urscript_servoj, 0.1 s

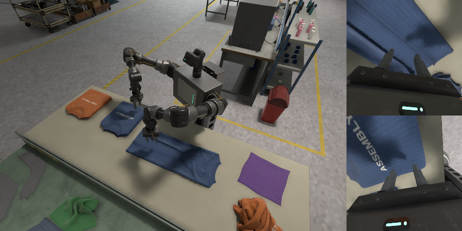R joints 114 47 -117 132 -72 3 64, 417 -304 930, 6 0 -100, -95 -32 -5, 45. L joints 112 9 -119 101 -61 17 58, 504 83 929, 0 0 -100, 83 -55 0, 55. Torso joints 697. Base. Camera 854 812 2016, -41 -56 -72, -81 58 2
servoj([1.9830, 0.8251, -2.0406, 2.3094, -1.2575, 0.0441, 1.1105]) # right
rq_move(151) # right
servoj([1.9521, 0.1495, -2.0692, 1.7684, -1.0697, 0.2913, 1.0092]) # left
rq_move(128) # left
set_torso([0.697])
set_base([0.000, 0.000, 0.0000])

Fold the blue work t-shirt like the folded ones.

servoj([1.9682, 0.7290, -2.0322, 2.2899, -1.2324, 0.0622, 1.0196]) # right
servoj([1.9337, 0.1050, -2.0993, 1.6490, -1.0563, 0.3192, 0.8744]) # left
rq_move(135) # left
set_base([0.000, 0.000, -0.0005])
